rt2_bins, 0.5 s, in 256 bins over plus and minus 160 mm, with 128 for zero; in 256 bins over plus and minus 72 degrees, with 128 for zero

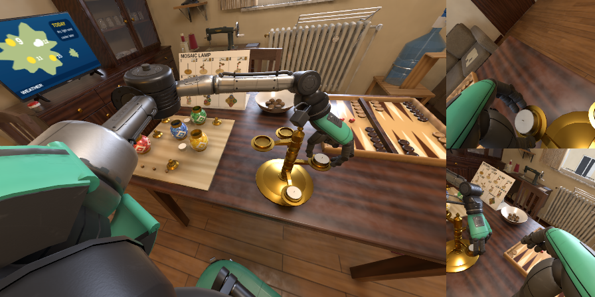R 512 -229 346, -10 37 -92, 73 66 19, 96, tips 15 -12 123, 21 106 124, 4 106 125, -13 107 122, -28 104 102. L 520 7 124, 0 0 -100, -10 100 0, 45, tips 14 -16 125, 24 -76 126, 6 -76 125, -10 -41 57, -22 -41 52. Base. Head 35 37. Camera 153 50 477, 52 46 -72, 57 -81 -11

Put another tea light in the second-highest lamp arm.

0 128 128 128 128 128 128 0 128 128 128 128 128 128 128 128 128 128 128 128 128 128 128 128 128 138 128 128 128 122 128 126 129 128 128 128 128 128 128 128 128 131 129 131 132 128 128 128 128 128
